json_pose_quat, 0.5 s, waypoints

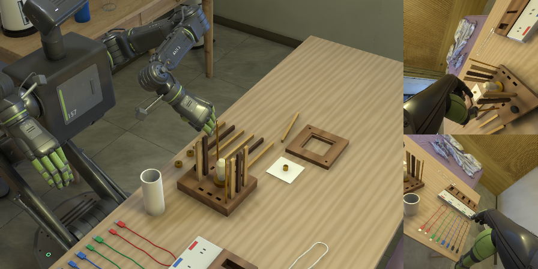R 368 -327 306, 0 0 -100, 100 0 0, 96, tips 15 -12 123, 21 106 124, 4 106 125, -13 107 122, -28 104 102. L 507 85 207, 1 44 -90, -100 2 0, 12, tips 15 -28 124, 15 -67 126, 6 -44 74, -10 -40 66, -21 -39 59. Base. Camera 1195 -808 1128, -47 61 -64, 80 59 -3
{"right": {"position": [0.368, -0.327, 0.306], "rotation": [0.001, -0.708, -0.707, -0.001], "gripper": 0.096, "thumb": [0.015, -0.012, 0.123], "index": [0.021, 0.106, 0.124], "middle": [0.004, 0.106, 0.125], "ring": [-0.013, 0.107, 0.122], "little": [-0.028, 0.104, 0.102]}, "left": {"position": [0.507, 0.085, 0.207], "rotation": [0.161, -0.681, 0.697, 0.158], "gripper": 0.012, "thumb": [0.015, -0.028, 0.124], "index": [0.015, -0.067, 0.126], "middle": [0.006, -0.044, 0.074], "ring": [-0.010, -0.040, 0.066], "little": [-0.021, -0.039, 0.059]}, "base": [0.000, 0.000, 0.000]}

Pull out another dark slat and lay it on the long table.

{"right": {"rotation": [0.001, -0.708, -0.707, 0.000]}, "left": {"position": [0.508, 0.085, 0.194], "gripper": 0.011, "thumb": [0.015, -0.030, 0.124], "index": [0.015, -0.063, 0.125], "little": [-0.021, -0.039, 0.060]}}
